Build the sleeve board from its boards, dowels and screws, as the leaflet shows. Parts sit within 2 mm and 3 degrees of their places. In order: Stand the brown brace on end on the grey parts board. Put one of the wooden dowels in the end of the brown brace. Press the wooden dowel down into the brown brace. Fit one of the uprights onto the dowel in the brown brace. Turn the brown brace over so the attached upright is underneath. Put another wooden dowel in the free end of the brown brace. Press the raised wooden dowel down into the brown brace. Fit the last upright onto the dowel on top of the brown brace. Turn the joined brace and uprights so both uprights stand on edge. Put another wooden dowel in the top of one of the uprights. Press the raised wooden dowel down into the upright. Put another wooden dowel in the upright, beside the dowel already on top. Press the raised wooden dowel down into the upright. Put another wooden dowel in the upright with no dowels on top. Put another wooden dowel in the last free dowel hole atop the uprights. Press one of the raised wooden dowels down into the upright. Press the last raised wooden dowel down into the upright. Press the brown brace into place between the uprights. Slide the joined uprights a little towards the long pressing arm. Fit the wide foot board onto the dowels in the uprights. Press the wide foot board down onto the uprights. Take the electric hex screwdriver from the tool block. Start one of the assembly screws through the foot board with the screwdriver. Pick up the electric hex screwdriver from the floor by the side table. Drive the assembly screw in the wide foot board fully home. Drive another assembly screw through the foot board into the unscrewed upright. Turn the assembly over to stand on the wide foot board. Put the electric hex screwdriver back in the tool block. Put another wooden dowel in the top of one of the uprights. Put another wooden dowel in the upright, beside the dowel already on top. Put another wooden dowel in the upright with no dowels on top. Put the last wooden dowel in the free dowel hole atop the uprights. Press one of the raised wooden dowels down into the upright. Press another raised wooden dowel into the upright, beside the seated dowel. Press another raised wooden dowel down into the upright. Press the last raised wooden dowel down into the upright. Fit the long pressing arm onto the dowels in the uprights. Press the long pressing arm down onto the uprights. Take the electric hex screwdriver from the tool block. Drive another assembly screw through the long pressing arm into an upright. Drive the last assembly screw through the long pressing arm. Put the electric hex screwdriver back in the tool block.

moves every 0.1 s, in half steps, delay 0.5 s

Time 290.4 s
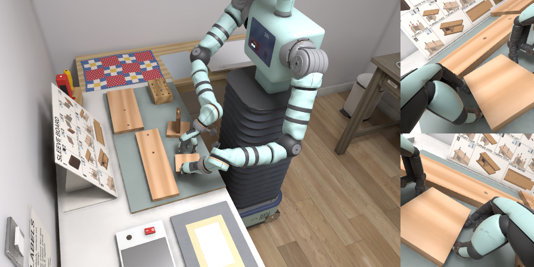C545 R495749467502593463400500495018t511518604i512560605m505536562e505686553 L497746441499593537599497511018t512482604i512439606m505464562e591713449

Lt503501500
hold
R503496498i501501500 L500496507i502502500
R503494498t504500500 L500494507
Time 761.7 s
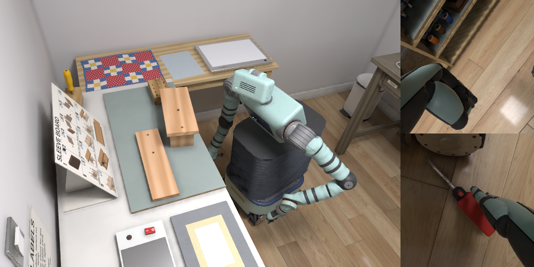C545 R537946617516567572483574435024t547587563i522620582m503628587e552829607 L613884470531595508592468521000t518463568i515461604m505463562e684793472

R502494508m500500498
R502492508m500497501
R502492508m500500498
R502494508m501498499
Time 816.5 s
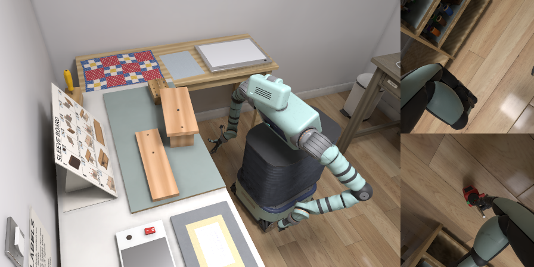C545 R530911625404518479518598500081t513469588i518610590m503611591e572808642 L627884458532595507593468517000t518463568i515461604m505463562e697793457

hold
R498496501
R497496502
R496496500
R495496499
R495496499
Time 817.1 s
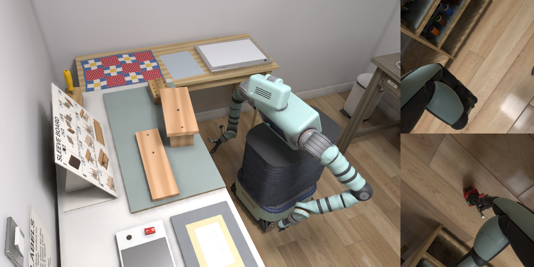C545 R529910626404518479518598500081t513469588i518610590m504611591e572808642 L627884458532595507593468517000t518463568i515461604m505463562e697793457

R495496499
R496496500
R496496500
R496496500
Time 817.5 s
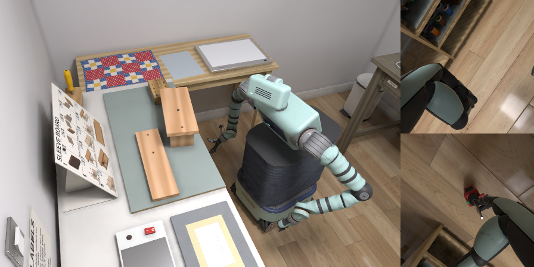C545 R528910626404518479518598501081t513469588i518610590m504611591e571807643 L627884458532595507593468517000t518463568i515461604m505463562e697793457

R496496500
R496496500
R496496500
R494496501
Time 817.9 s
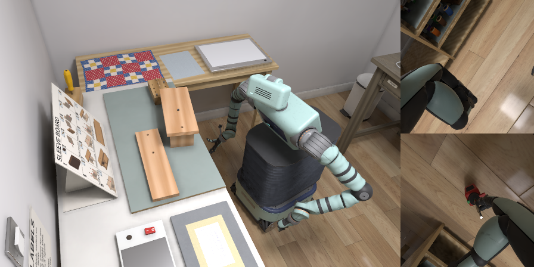C545 R527910625404518479518598501081t513469588i518610590m504611591e570807643 L627884458532595507593468517000t518463568i515461604m505463562e697793457

hold
R497496502
R497496502
R497498502
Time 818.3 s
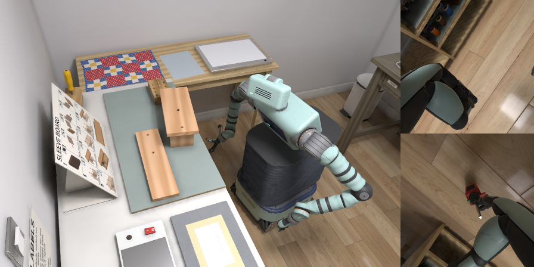C545 R526909625404518479518598501081t513469588i518610590m504611591e570807643 L627884458532595507593468517000t518463568i515461604m505463562e697793457

R496498500
R496496500
R496496500
R497496502
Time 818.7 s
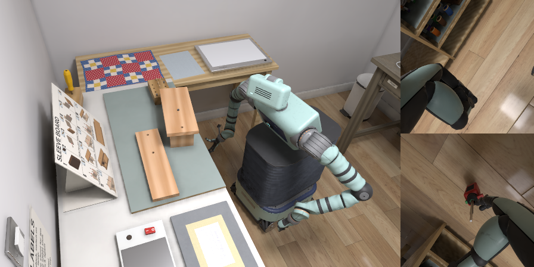C545 R525909626404518479518598501081t513469588i518610590m504611591e569807643 L627884458532595507593468517000t518463568i515461604m505463562e697793457

R497496502
R497498499
R497498499
hold
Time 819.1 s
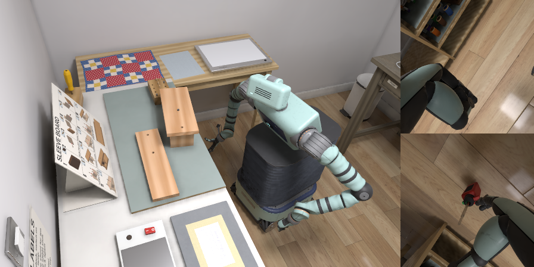C545 R524909626404518479518598501081t513469588i518610590m504611591e569806643 L627884458532595507593468517000t518463568i515461604m505463562e697793457

hold
hold
hold
hold
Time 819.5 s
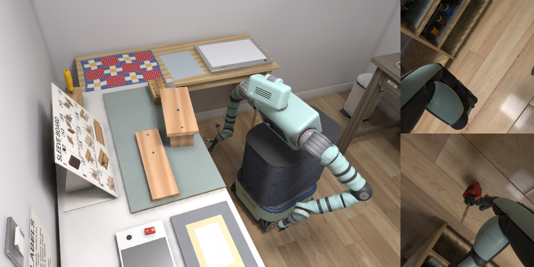C545 R523909626404518479518598501081t513469588i518610590m504611591e568806643 L627884458532595507593468517000t518463568i515461604m505463562e697793457

hold
hold
hold
hold
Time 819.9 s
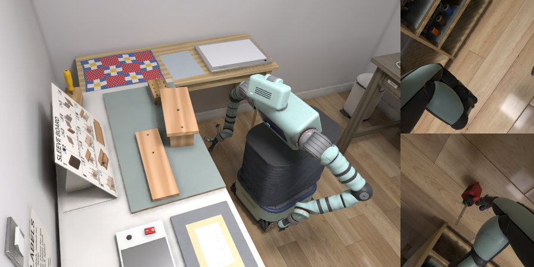C545 R523909626404518479518598501081t513469588i518610590m504611591e568806643 L627884458532595507593468517000t518463568i515461604m505463562e697793457

hold
hold
hold
hold
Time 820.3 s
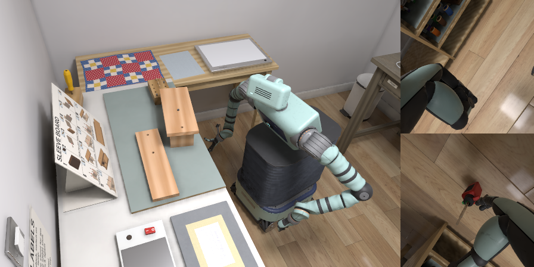C545 R523909626404518479518598501081t513469588i518610590m504611591e568806643 L627884458532595507593468517000t518463568i515461604m505463562e697793457

R504498500
R511498498
R521502497
R530504499
R538506498
R545508494502498499500
R543508494511494496500
R536508495518490492500
R528510497523486489500
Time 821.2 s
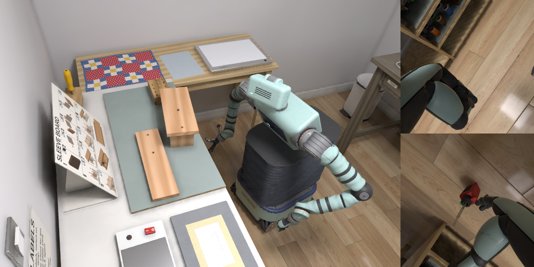C545 R526910625404518479518598500081t513469588i518610590m504611591e571807643 L627884458532595507593468517000t518463568i515461604m505463562e697793457

R521508500525486488500
R518506499526486489500
R517506497526484489500
R517508497525484488500
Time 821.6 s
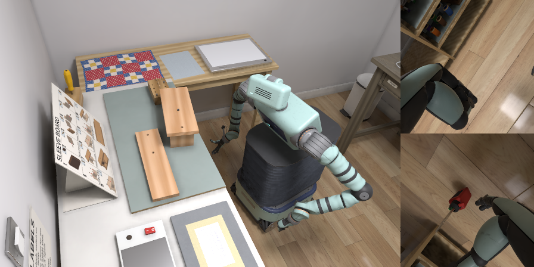C545 R536912624405521477520598507081t513469588i518610590m504611591e575808642 L627884458532595507593468517000t518463568i515461604m505463562e697793457

R516508500527484487500
R517506497528486488500
R518506494526486489500
R516508495525484488500
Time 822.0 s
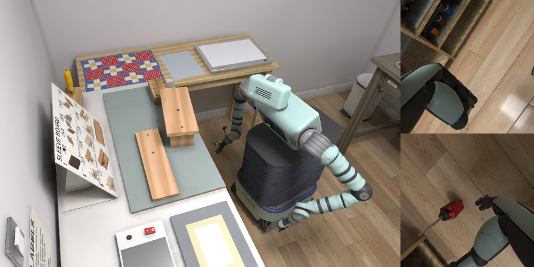C545 R541915624410534472526592528081t513469588i518610590m504611591e576807643 L627884458532595507593468517000t518463568i515461604m505463562e697793457

R516508495525484488500
R517508497525486488500
R514508496526486489500
R516508495528484488500
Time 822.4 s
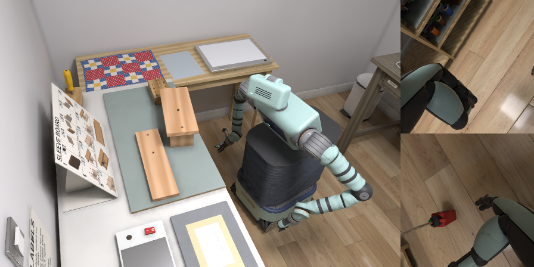C545 R545918624417548471530581550081t513469588i518610590m504611591e575808642 L627884458532595507593468517000t518463568i515461604m505463562e697793457

R517508497527486487500
R517508497525486488500
R519508496526484489500
R516508495526486489500
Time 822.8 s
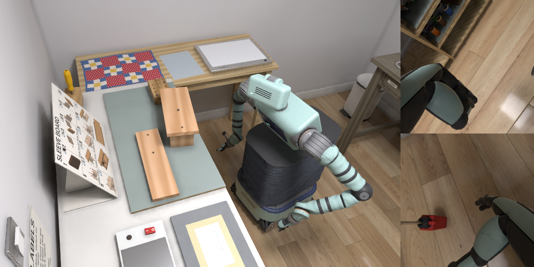C545 R550921623427563473529564571081t513469588i518610590m504611591e573810640 L627884458532595507593468517000t518463568i515461604m505463562e697793457

R516508495526486489500
R518508494527486487500
R518508494525486488500
R517508497526486489500
